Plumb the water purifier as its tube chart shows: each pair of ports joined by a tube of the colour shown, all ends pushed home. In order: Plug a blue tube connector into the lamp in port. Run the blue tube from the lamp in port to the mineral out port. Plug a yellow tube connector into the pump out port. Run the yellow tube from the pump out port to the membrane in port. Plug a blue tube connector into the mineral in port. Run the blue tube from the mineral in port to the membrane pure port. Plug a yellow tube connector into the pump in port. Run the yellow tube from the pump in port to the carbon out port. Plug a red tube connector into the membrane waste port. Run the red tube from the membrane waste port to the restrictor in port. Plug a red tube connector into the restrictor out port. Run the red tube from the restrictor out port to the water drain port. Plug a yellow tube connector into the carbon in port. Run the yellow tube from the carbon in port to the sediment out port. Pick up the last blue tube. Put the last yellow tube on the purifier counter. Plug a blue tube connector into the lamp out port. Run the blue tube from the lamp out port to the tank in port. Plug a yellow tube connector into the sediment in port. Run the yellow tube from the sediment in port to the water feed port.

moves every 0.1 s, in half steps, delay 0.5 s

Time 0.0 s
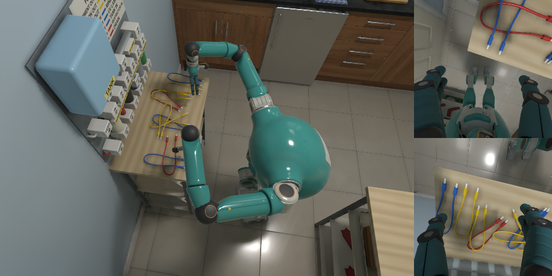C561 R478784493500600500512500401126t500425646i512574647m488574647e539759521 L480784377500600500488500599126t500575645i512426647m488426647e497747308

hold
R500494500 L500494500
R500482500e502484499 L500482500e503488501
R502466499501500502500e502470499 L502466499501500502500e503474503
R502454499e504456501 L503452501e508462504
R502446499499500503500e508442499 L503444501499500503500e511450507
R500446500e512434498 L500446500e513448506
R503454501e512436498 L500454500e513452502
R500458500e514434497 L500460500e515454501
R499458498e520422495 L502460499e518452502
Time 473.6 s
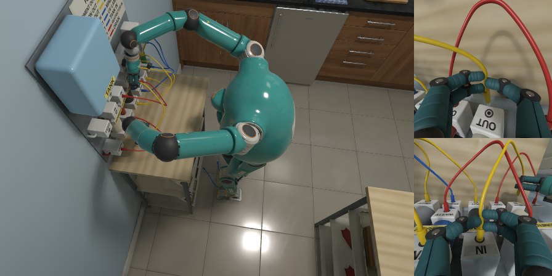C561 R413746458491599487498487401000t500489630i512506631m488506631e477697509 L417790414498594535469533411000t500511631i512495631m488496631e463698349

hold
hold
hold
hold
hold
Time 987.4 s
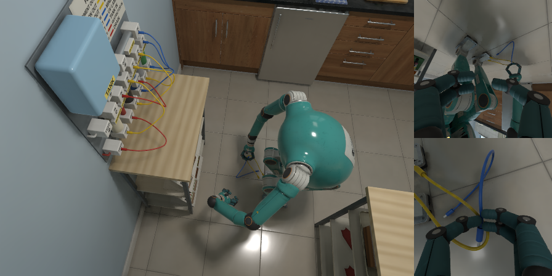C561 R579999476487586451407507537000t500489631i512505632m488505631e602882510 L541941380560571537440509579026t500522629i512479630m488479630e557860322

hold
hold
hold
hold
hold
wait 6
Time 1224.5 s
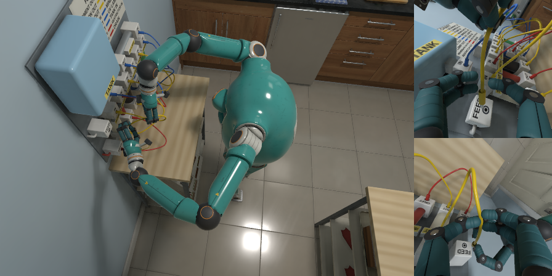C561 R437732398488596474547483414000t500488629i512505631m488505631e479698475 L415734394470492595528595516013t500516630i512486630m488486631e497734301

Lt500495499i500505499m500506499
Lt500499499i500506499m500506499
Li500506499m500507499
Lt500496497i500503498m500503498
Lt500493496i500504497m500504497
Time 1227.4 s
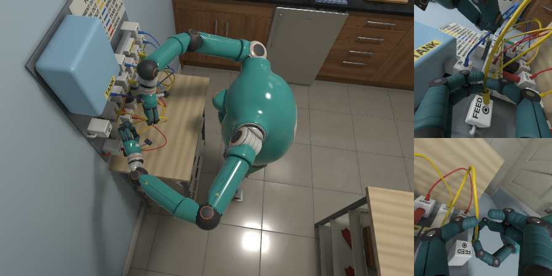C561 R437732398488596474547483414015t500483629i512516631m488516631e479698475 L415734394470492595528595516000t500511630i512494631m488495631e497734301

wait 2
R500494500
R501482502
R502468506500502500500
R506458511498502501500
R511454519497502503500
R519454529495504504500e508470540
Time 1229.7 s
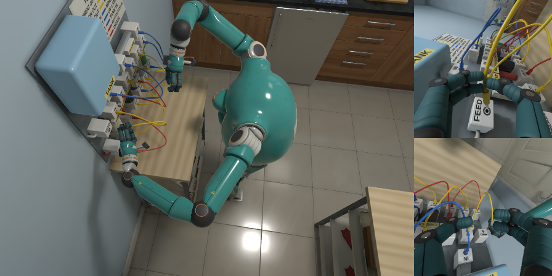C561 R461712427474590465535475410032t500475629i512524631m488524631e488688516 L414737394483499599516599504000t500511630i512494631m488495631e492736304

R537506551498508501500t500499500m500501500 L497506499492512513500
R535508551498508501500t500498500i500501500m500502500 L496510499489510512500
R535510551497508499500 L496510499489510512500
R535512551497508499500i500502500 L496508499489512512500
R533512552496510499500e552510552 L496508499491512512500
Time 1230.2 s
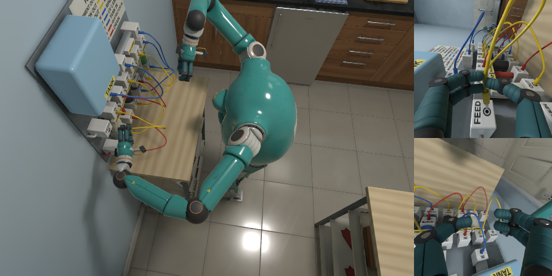C561 R472713442471589465527472408034t500474630i512525631m488525631e496689531 L414739393494506600503600494000t500511630i512494631m488495631e487737307

R530512549497508499500t500499500m500501500 L497508499491510512500
R525512542498506501500 L499506498491510512500
R520512531500504500500 L497508499494508508500
R512508523499504498500 L498504501496504506500
R507504514 L500502500497502503500
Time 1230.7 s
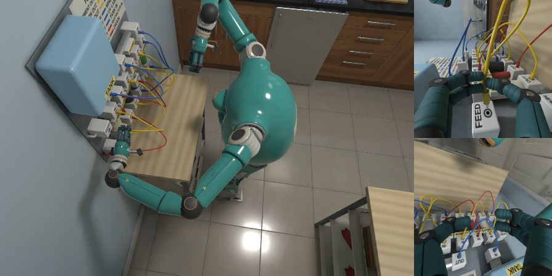C561 R482716456467587464519469407038t500472630i512527631m488527631e508692546 L413742393503515599490598485000t500511630i512494631m488495631e481737311

R504502505
hold
hold
hold
L498500501
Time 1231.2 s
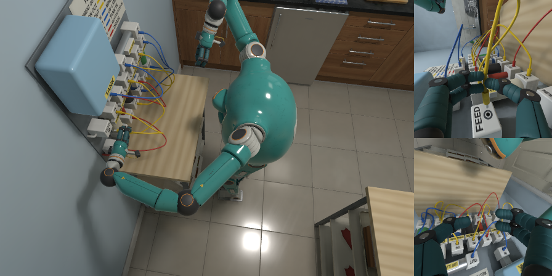C561 R487718464466587465515468407039t500471630i512527631m488528631e517695553 L412744393508521598482597481000t500511630i512494631m488495631e479737313

L496500501
L494500500
L494500500
L492500501
L492500501
L491502499
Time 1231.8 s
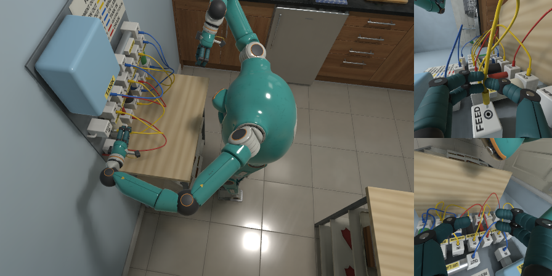C561 R487718464466587465515468406039t500471630i512527631m488528631e517695553 L412744393508520598482597481000t500511630i512494631m488495631e479737314

L491502499
L492502501
L492500501
L492500501
L492500501
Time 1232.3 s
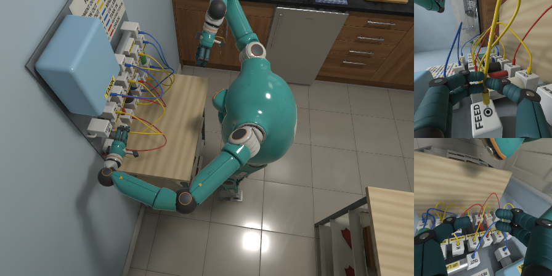C561 R487718464466587465515468406039t500471630i512527631m488528631e517695553 L410744393508520598482597481000t500511630i512494631m488495631e477737315

L490500501
L490500501
L494500502499500498500
Lt500494497i500504498m500504497
L497500499500500500500t500494496m500505497
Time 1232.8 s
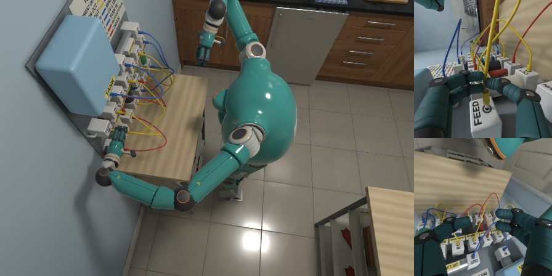C561 R487718464466587465515468406039t500471630i512527631m488528631e517695553 L408744393508520598482597481000t500511630i512494631m488495631e475738317

Lt500494497
Lt500495497i500503498m500504498
Lt500494497i500504498
L496500501t500493496i500505497m500505497
L492500501m500506497
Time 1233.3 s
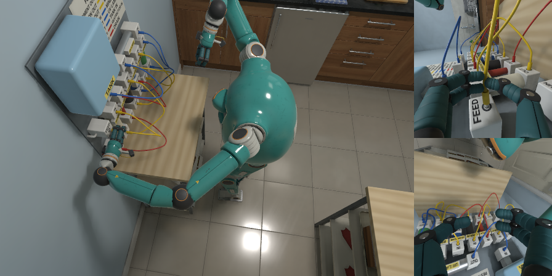C561 R487718464466587465515468406039t500471630i512527631m488528631e517695553 L406744393508521598483597481000t500511630i512494631m488495631e474738318

L489500500
L489500500
Lt500493495m500506496
L492500501
L489500500
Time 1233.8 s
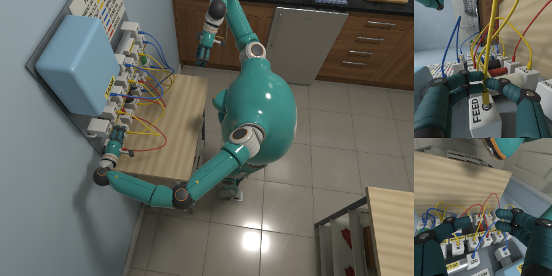C561 R487718464466587465515468406039t500471630i512527631m488528631e517695553 L406744393508521598483597481000t500511630i512494631m488494631e473738319

L487502500t500493496
hold
L489502500
L487502500
L487502500
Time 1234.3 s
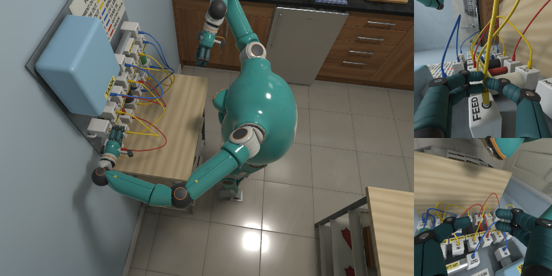C561 R487718464466587465515468406039t500471630i512527631m488528631e517695553 L405744393508521598483597481000t500511630i512494631m488494631e472738320

L487502500
L488502502
L490500501
L490500501
L487502500
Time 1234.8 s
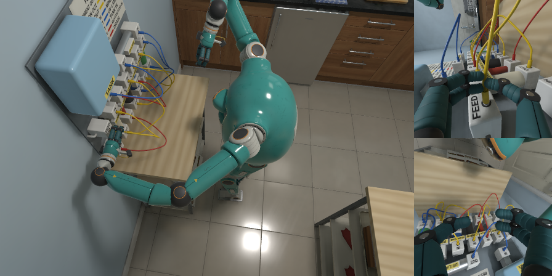C561 R487718464466587465515468406039t500471630i512527631m488528631e517695553 L404744393508521598482597481000t500511630i512494631m488494631e472738321

L487502500
L485502501
hold
hold
L485502501
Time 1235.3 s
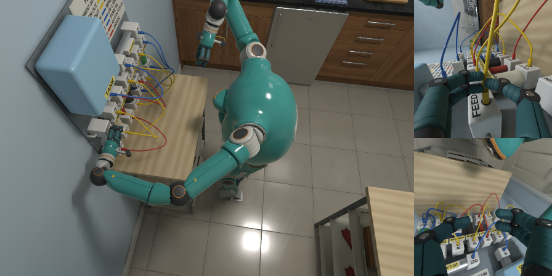C561 R487718464466587465515468406039t500471630i512527631m488528631e517695553 L403744393508521597482597481000t500510630i512494631m488494631e471738322

L484502502
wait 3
L490502501
L497502499
L506502498
L508502499
L508500499
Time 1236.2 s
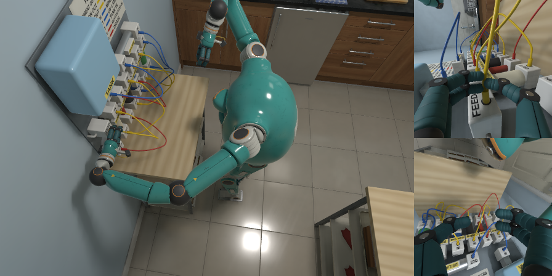C561 R487718464466587465515468406039t500471630i512527631m488528631e517695553 L403744393509521597482597481000t500510630i512494631m488494631e471738322

L508500499t500495497i500504498m500505498
L508500499
L506500500t500494496i500505497m500506497
L504500501
hold
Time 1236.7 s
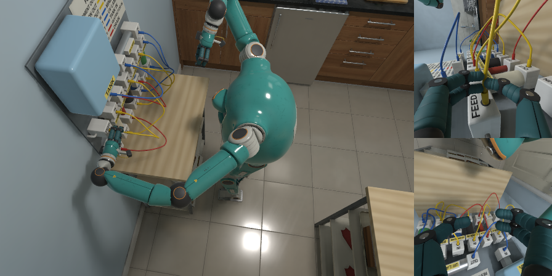C561 R486718464466587465515468406039t500471630i512527631m488528631e517695553 L404744393508521598483597481000t500510630i512494631m488494631e473738320

Lt500493496m500506497
hold
hold
L504500501t500494496i500504498m500505497
L503500501t500497498i500501499m500501498
Lt500508499i500489500m500489499
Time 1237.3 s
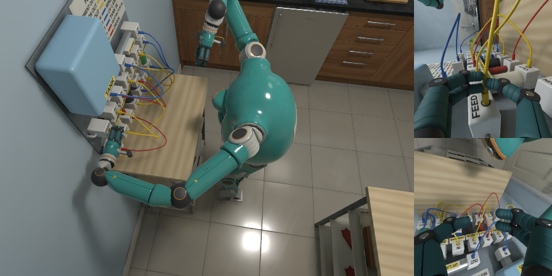C561 R486718464466587465515468406039t500471630i512527631m488528631e517695553 L404744393508521598483597481000t500511630i512494631m488494631e473738320

Lt500512501i500485500m500485500
Lt500512500i500485499m500484499
Lt500507500i500491500m500491500
Lt500502499i500497500m500497500
hold
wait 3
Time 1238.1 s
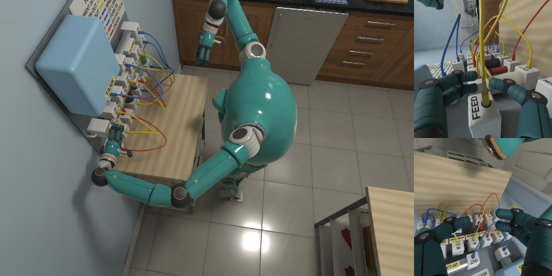C561 R487718464466587465515468406039t500471630i512527631m488528631e517695553 L405744393508521598483597481025t500522630i512480630m488480630e473738320

hold
hold
L500498489
L503496478498502501500
L506494468
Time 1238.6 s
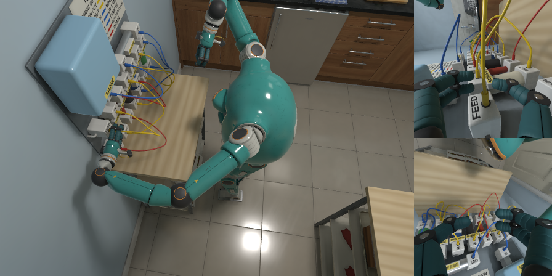C561 R487718464466587465515468406039t500471630i512527631m488528631e517695553 L405744393508521598483597481027t500522629i512479630m488479631e473738320

L510492462497504499500
L517486458496506499500
L523480458494508500500t500502500i500498500m500498500
L532476463492508501500
L535472468492510501500t500503500i500497500m500497500
L537470474492510501500
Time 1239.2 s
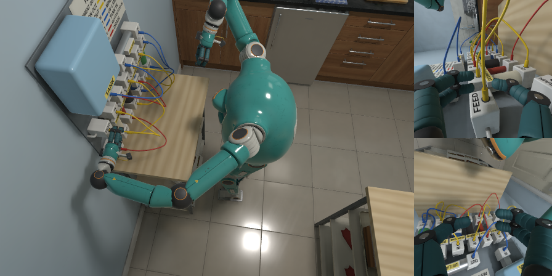C561 R487718464466587465515468406039t500471630i512527631m488528631e517695553 L406743387509522597482596480027t500522629i512479630m488479631e474737319

L539472478490510501500t500503500i500497500m500497500
L545474484487512500500
L549476489487514500500t500503500i500497500m500497500
L549478495488512502500
L551480499488512502500t500502500i500498500m500498500
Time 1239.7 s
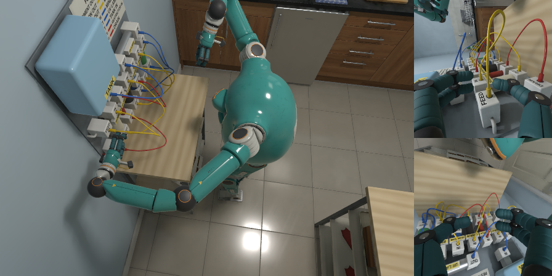C561 R487718464466587465515468406039t500471630i512527631m488528631e517695553 L413737377516528595480595475031t500525629i512476631m488477631e478731314

L551482501489510500500
L550482504489510500500t500502500i500498500m500498500
L551482507488510502500
L551484512488510502500t500502500m500498500
L552486516490510501500
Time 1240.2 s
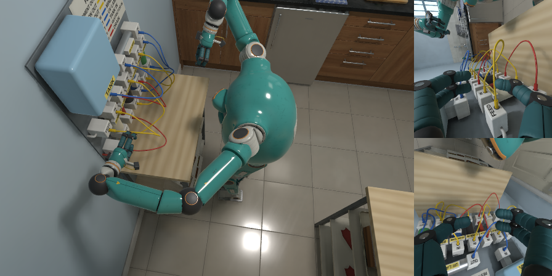C561 R487718464466587465515468406039t500471630i512527631m488528631e517695553 L426730373525539589475591467038t500528629i512473631m488473631e484724310

L551488518490510501500i500499500
L550490521490508501500m500499500
L548492523492508501500
L542492521492506501500
L535494520494506500500t500501500i500499500m500499500
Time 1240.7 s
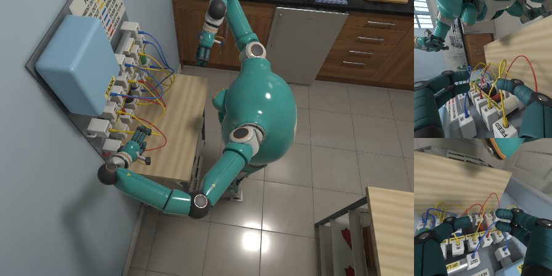C561 R487718464466587465515468406039t500471630i512527631m488528631e517695553 L441726375533549581471587460042t500530629i512471631m488471631e491719306

L526498514496504499500
L516500509497502499500
hold
L501498502
hold
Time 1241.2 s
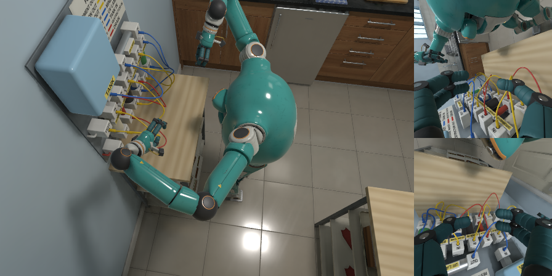C561 R487718464466587465515468406039t500471630i512527631m488528631e517695553 L454724381537556574467582454044t500531629i512470631m488470631e495716305

L500500500
hold
hold
hold
hold
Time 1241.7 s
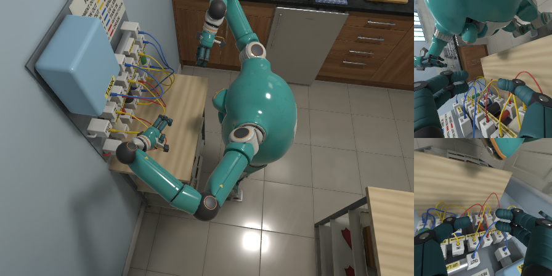C561 R487718464466587465515468406039t500471630i512527631m488528631e517695553 L457723382539557572466582454045t500532629i512470631m488470631e495715305

hold
hold
hold
hold
hold
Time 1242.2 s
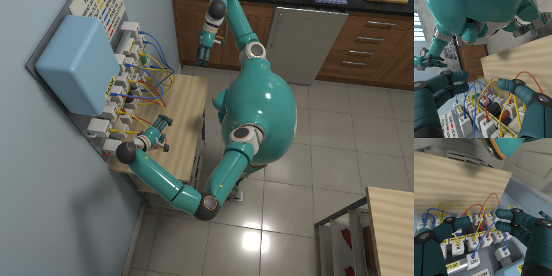C561 R487718464466587465515468406039t500471630i512527631m488528631e517695553 L457723382539557573466582454045t500532629i512470631m488470631e495715305

done
